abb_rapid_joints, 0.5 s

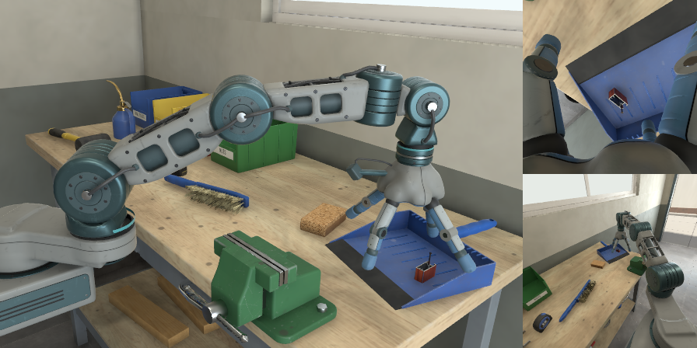R joints 51 -14 55 39 -2 85 -34, 588 -442 981, 1 -1 -100, 100 -2 1, 160, tips 0 -93 158, 124 0 138, 0 93 158, -124 0 138. Torso joints 592. Camera -112 -878 1404, 60 72 -35, 77 -63 2
MoveAbsJ [51.2,-14.5,54.7,39.2,-1.8,85.2,-34.0], vmax, fine, tool0;
g_MoveTo 160.4;
Set_thumb [0.0,-93.4,157.7];
Set_index [123.7,0.0,138.5];
Set_middle [0.0,93.5,157.5];
Set_ring [-123.8,0.0,138.4];
Set_torso [592.1];

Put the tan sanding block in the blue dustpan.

MoveAbsJ [52.0,-20.3,47.3,50.2,0.2,80.7,-27.0], vmax, fine, tool0;
Set_thumb [0.0,-93.3,157.7];
Set_index [124.0,0.0,138.2];
Set_middle [0.0,93.0,158.0];
Set_ring [-123.5,0.0,138.1];
